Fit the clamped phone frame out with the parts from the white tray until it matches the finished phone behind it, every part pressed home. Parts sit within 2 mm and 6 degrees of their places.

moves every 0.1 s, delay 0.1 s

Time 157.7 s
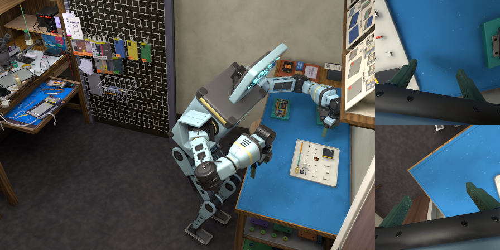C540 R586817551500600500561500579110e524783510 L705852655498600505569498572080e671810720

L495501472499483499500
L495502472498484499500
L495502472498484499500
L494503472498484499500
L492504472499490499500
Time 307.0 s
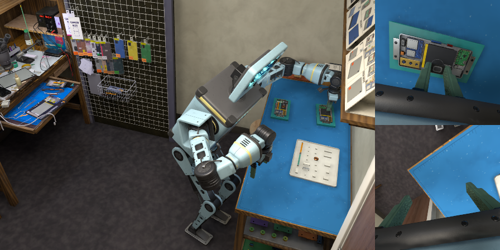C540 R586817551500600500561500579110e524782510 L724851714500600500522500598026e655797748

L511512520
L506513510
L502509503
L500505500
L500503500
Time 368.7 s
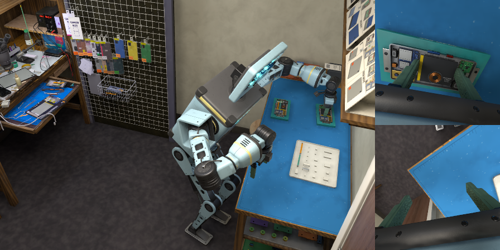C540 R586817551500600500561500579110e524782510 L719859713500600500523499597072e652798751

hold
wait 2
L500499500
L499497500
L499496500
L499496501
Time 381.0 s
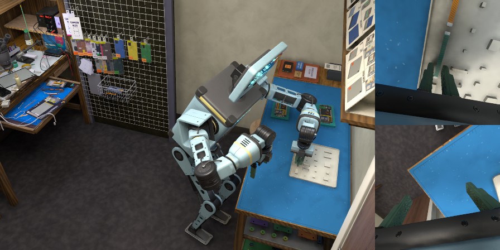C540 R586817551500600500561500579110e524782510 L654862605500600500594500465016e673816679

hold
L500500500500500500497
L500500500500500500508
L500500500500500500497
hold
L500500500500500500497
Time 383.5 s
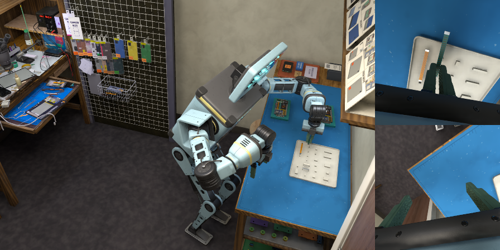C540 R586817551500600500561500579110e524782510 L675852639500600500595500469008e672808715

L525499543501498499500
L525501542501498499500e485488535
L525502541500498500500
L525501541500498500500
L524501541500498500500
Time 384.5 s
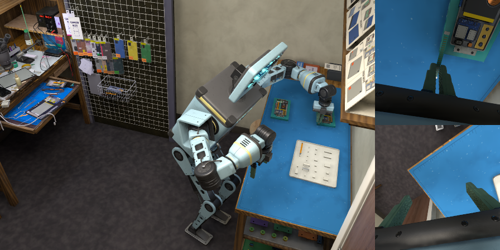C540 R586817551500600500561500579110e524782510 L702852685500600500597500476008e656799747

L526498540501499500500
L525499536
L520505528
L515511519
L509512510
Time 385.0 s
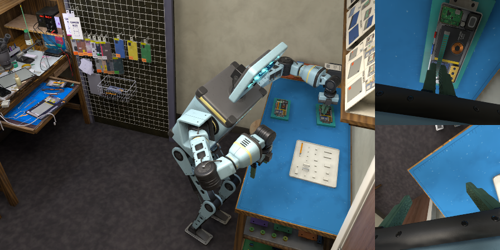C540 R586817551500600500561500579110e524782510 L715852705500600500597500477008e653797751

L504509503
L501507500
L500505499
hold
hold
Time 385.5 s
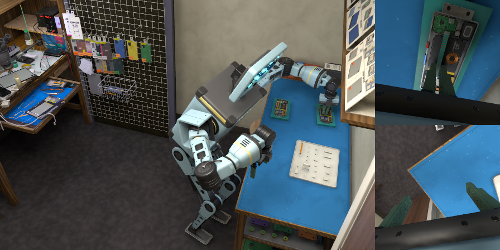C540 R586817551500600500561500579110e524782510 L717857707500600500597500477008e653798750

L499500500
hold
hold
L501501501
L502501501
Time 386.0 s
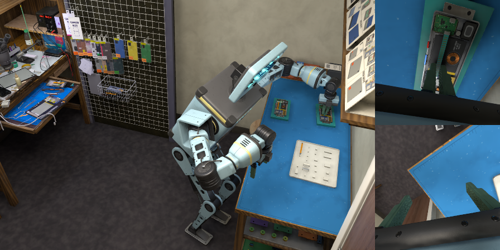C540 R586817551500600500561500579110e524782510 L717857707500600500597500477008e653798750

L502502500
hold
L500502500
hold
hold
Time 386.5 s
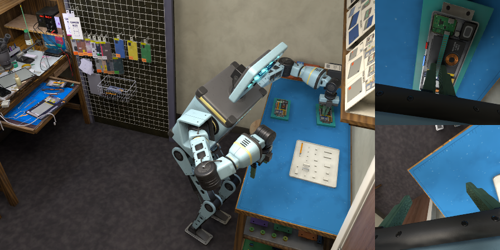C540 R586817551500600500561500579110e524782510 L718858707500600500597500477008e653798750

hold
hold
L501501500
hold
L501502500
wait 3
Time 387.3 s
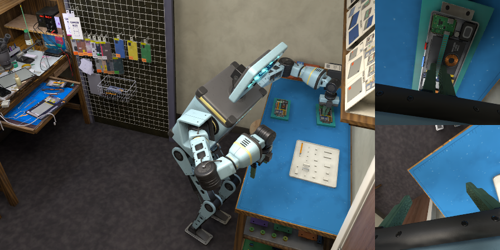C540 R586817551500600500561500579110e524782510 L718859708500600500597500477008e654799750

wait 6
L499500499500501500500
hold
L499500499
hold
hold
hold
L500500501
hold
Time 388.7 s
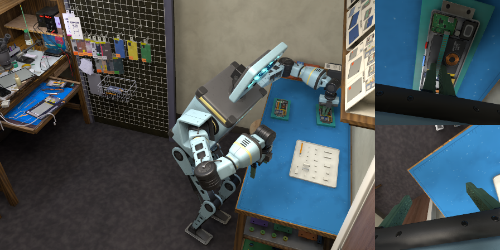C540 R586817551500600500561500579110e524782510 L718859707500600500597500476008e653799750

hold
hold
L500500500499499500500
hold
L501500501500499500500
hold
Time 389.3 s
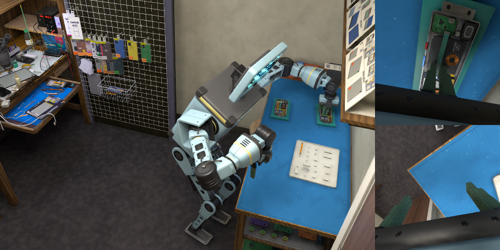C540 R586817551500600500561500579110e524782510 L718859707500600499597500477008e653798750

L500500500
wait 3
L500501499
hold
hold
L500501499500500500505
hold
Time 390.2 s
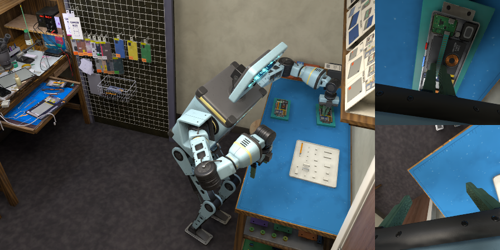C540 R586817551500600500561500579110e524782510 L718859708500600500598500478008e653798750

hold
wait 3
L500499499
L500498499
L500496499500500500487
L500497498
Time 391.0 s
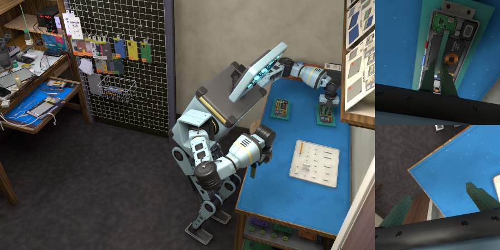C540 R586817551500600500561500579110e524782510 L718858707500600500597500478013e653799750

L499498496
L499499495
L499500494
L499500495
L498500496
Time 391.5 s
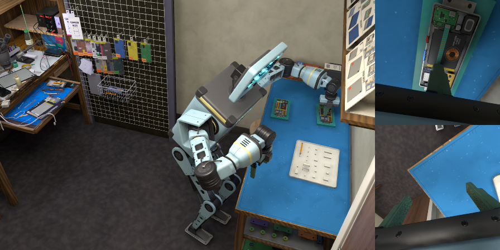C540 R586817551500600500561500579110e524782510 L717858705500600500597500478000e654799749

L498500496
L499500496
L500500497
hold
L500502500
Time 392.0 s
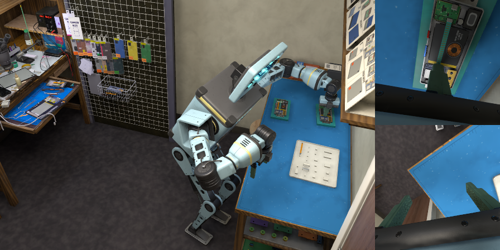C540 R586817551500600500561500579110e524782510 L717857703500600500597500478000e655799749

hold
L500503500
hold
L500502500
L500502500
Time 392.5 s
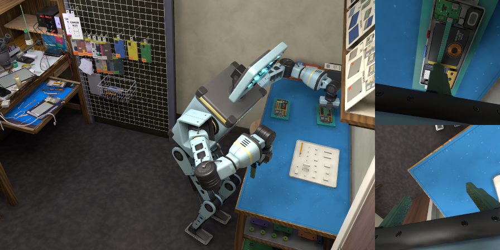C540 R586817551500600500561500579110e524782510 L717859703500600500597500478000e655799748

L499503499
hold
L499504500
hold
hold
L500505500
hold
L500506500
L500500500
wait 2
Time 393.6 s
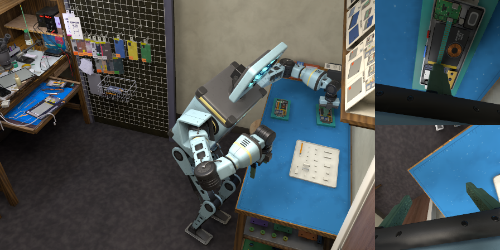C540 R586817551500600500561500579110e524782510 L717858703500600500597500478000e655799748

L500501500
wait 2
L500500500
L500498500
L500496501
L501496504
L501497505
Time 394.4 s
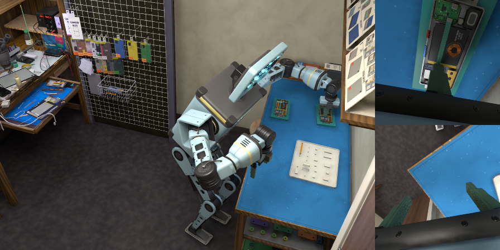C540 R586817551500600500561500579110e524782510 L717858703500600500597500478000e655799749

L501499506
L501500506
L502500506
L502500505
L501500505
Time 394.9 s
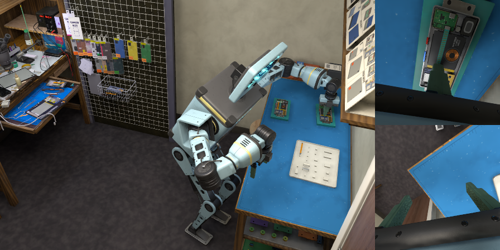C540 R586817551500600500561500579110e524782510 L718857706500600500597500478000e654799749

L501501505
L501501505
L501500506
L501500506
L501500506
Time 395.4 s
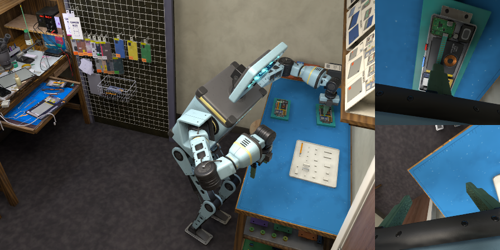C540 R586817551500600500561500579110e524782510 L718857709500600500597500478000e653798750

L501500506
L502500506
L502500506
L501500506
L501500506
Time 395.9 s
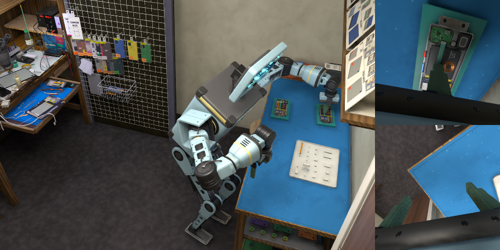C540 R586817551500600500561500579110e524782510 L719857712500600500597500478000e652798751

L501500506
L501500506
L501500505
L501500505
L501500505
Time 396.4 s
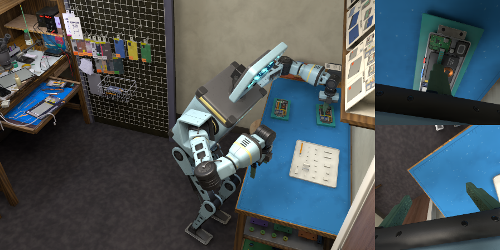C540 R586817551500600500561500579110e524782510 L719857715500600500597500478000e651797752

L501500506
L501500506
L501500506
L501500506
L501500506
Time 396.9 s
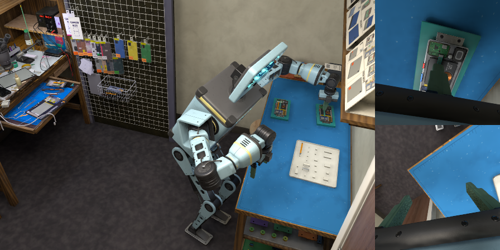C540 R586817551500600500561500579110e524782510 L720857718500600500597500478000e651797752

L500500505
L500500505
L501500505
L502500506
L501500506
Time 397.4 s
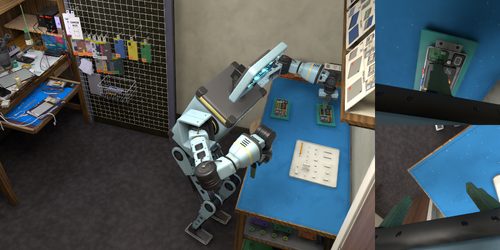C540 R586817551500600500561500579110e524782510 L720857721500600500597500478000e650796753

L501500505
L501500505500501500500
L501501504
L500503502
L500503500
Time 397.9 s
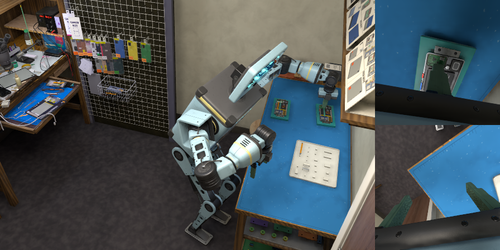C540 R586817551500600500561500579110e524782510 L721857724500600500597500477000e650796754

L500503499
hold
L501502500
L501502500
L500503499
hold
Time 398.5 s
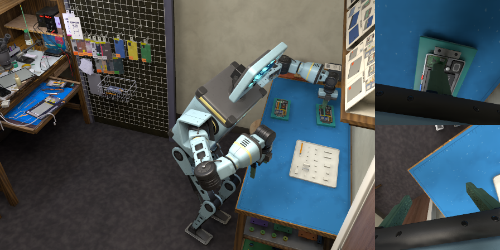C540 R586817551500600500561500579110e524782510 L721859724500600500597500477000e650796753

L501504500
L500505500
hold
L500506499
L501501500
L500501500
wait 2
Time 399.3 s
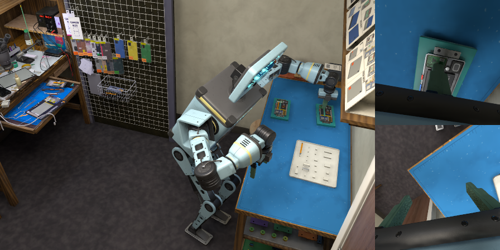C540 R586817551500600500561500579110e524782510 L721859724500600500597500477000e650796753

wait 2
L500498499
L500493499
L499486499
L497481498500499500540
L492483488500494500540
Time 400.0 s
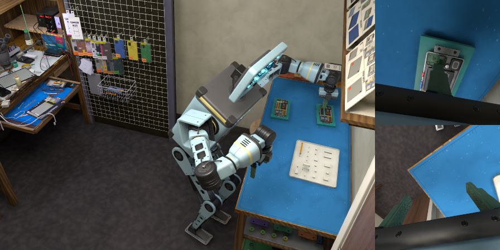C540 R586817551500600500561500579110e524782510 L721856723500600500597500477000e650796754

L486488477500488500540
L483494471500484501540
L482498469500483501540
L481499468499483500540
L479498468499483500540
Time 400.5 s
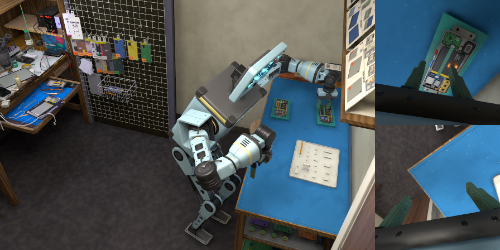C540 R586817551500600500561500579110e524782510 L714850712500600500600500498055e649795754

L478497469500484501532
L478498469500484501500
L479498468500483500500
L479498467500483500500
L480498467500483501500
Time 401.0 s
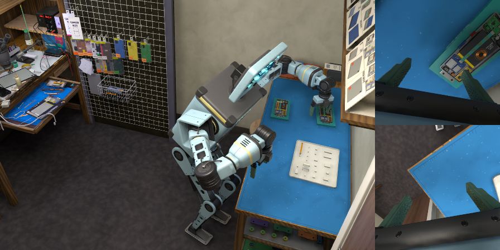C540 R586817551500600500561500579110e524782510 L702849695500600500596500529101e651796752

L481498468499483501500
L481498469499483500500
L480499470500483500500
L479499470500484501500e512506484
L479498469500484501500
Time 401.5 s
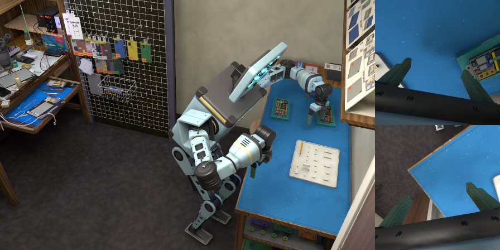C540 R586817551500600500561500579110e524782510 L692848677500600500582500558101e657801746

L479498469500483500500
L479499469500483500500
L479497469500483500500e514506478
L478498469500483500500
L479500469500483500500
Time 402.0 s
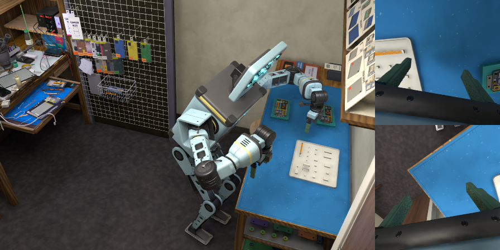C540 R586817551500600500561500579110e524782510 L681847661500600500560500580101e664804735

L480503469499484501500
L482507469499486501500
L483510470500489500500
L482513470500494500500
L483514471
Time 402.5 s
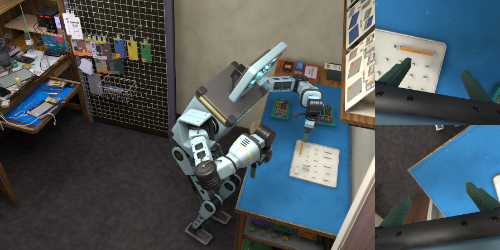C540 R586817551500600500561500579110e524782510 L670849644500600500536500593101e671810719

L487515478
L491516487
L496513494
L499508498
L499504500
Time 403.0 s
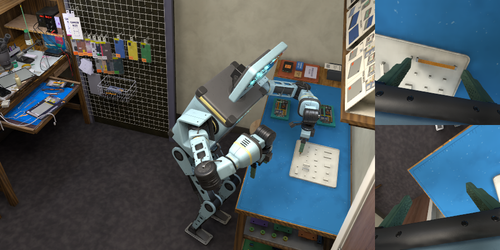C540 R586817551500600500561500579110e524782510 L664857634500600500535500594101e672816710

Le501497501
hold
hold
L501502500500500500503
L501505500
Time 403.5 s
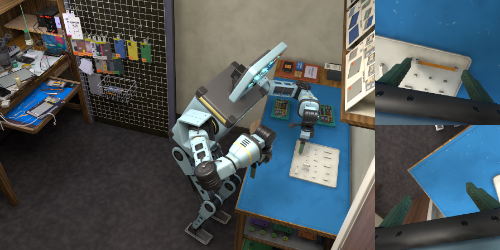C540 R586817551500600500561500579110e524782510 L664858634500600499535501594101e672815710

L500506500501500500496
L500506500
L500505500
L500504501
hold
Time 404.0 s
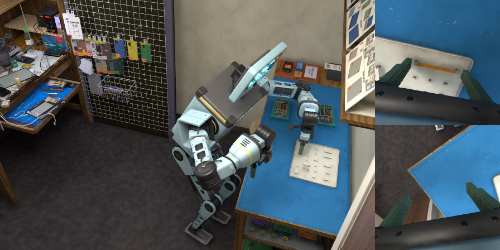C540 R586817551500600500561500579110e524782510 L664861634500600500535500594101e672817710

L500502500
hold
hold
hold
L499500500
hold
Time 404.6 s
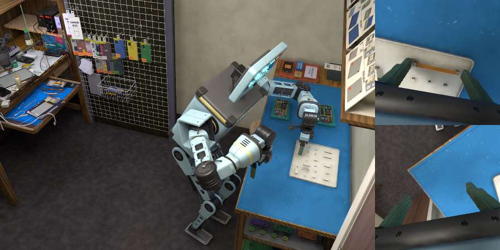C540 R586817551500600500561500579110e524782510 L664861634500600500535500594101e672817710

L499501500
hold
hold
hold
L500500500500500500497
L500500500500500500508
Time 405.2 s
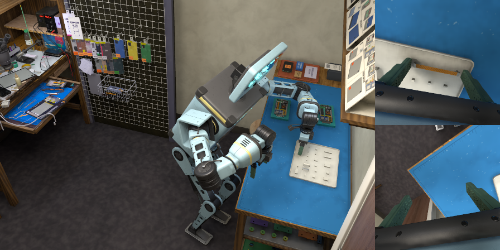C540 R586817551500600500561500579110e524782510 L664862634500600500535500594101e672817710

hold
L500500500500500500497
hold
L500499500500500500497
hold
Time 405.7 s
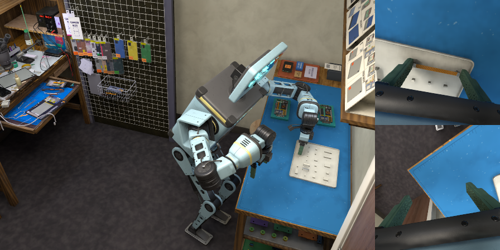C540 R586817551500600500561500579110e524782510 L664862634500600500535500594093e672817710

L500500500500500500497
hold
hold
L500500500500500500496
L500500500500500500508
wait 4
L500496500
L501490500
L502481503
L504476508
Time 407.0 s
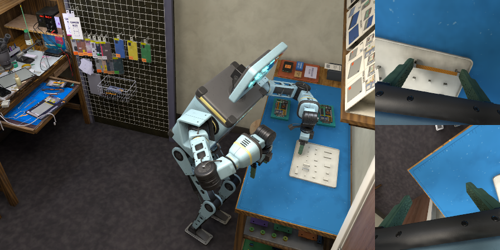C540 R586817551500600500561500579110e524782510 L664860634500600500535500594093e672816710

L512482522500499500500
L520492535500498500500
L526498541500498500500
L528499541500498500500
L530499541500497499500
